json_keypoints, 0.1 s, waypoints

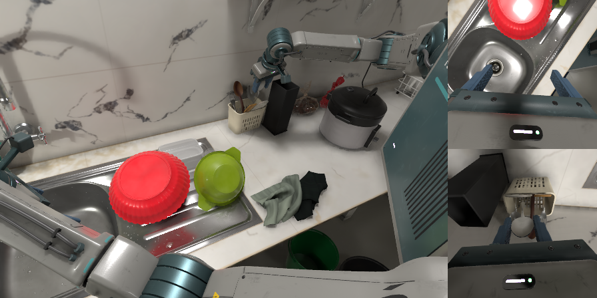R 449 -568 1024, 18 -34 -92, 64 75 -15, 39. L 733 124 1031, -12 -46 -88, -97 26 0, 110. Camera 344 347 1523, 17 -72 -67, -95 -31 9
{"right": {"points": [427.1, -526.8, 1134.4, 429.9, -589.9, 1028.2, 468.1, -545.3, 1019.3]}, "left": {"points": [747.3, 179.1, 1137.2, 670.0, 141.1, 1031.3, 795.6, 107.8, 1031.4]}}

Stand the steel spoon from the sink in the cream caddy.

{"right": {"points": [428.3, -530.1, 1121.3, 431.4, -593.0, 1015.3, 467.4, -551.1, 1006.3]}, "left": {"points": [748.0, 177.6, 1137.3, 670.1, 140.9, 1031.4, 795.5, 106.5, 1030.9]}}
